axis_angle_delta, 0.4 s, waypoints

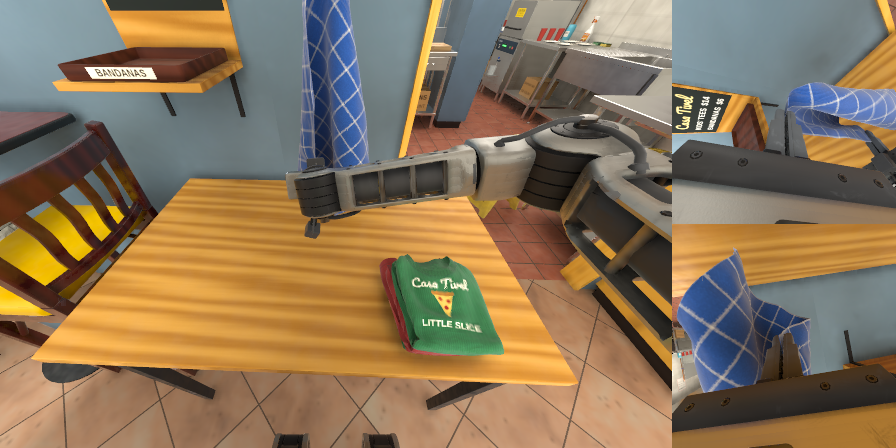R 561 44 233, 89 10 -46, -12 99 -3, 2. L 591 24 557, 81 22 -54, -46 -34 -82, 2. Base. Head 0 45. Camera 121 0 521, 71 0 -71, 0 -100 0

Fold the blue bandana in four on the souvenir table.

right position: -1.4 -0.4 0.5; rotation: -0.68 0.52 0.52 2.7; gripper: 0.1
left position: 0.0 1.7 -0.1; rotation: -0.88 -0.05 0.47 9.0; gripper: 0.4
base: 0.0 0.0 0.0
